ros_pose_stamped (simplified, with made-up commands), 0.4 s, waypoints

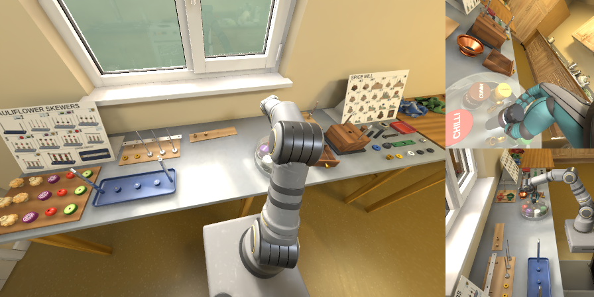R 411 -228 123, 0 0 -100, -64 -77 0, 38, tips 12 14 104, 17 65 106, 4 65 105. Base. Camera 16 143 635, 64 -13 -75, -20 -98 0
pose: {position: {x: 0.4112, y: -0.2284, z: 0.1234}, orientation: {x: -0.941, y: 0.340, z: 0.001, w: 0.000}}
gripper: {position: 0.0384}
thumb: {thumb_x: 0.0121, thumb_y: 0.0135, thumb_z: 0.1041}
index: {index_x: 0.0173, index_y: 0.0645, index_z: 0.1056}
middle: {middle_x: 0.0039, middle_y: 0.0647, middle_z: 0.1048}
base: {forward: 0.0000, left: 0.0000, turn_left: 0.000}

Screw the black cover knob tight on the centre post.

pose: {position: {x: 0.4077, y: -0.2269, z: 0.1448}, orientation: {x: -0.940, y: 0.340, z: 0.000, w: 0.000}}
gripper: {position: 0.0648}
thumb: {thumb_x: 0.0131, thumb_y: 0.0003, thumb_z: 0.1042}
index: {index_x: 0.0182, index_y: 0.0787, index_z: 0.1055}
middle: {middle_x: 0.0039, middle_y: 0.0791, middle_z: 0.1048}
base: {forward: 0.0000, left: -0.0001, turn_left: 0.000}
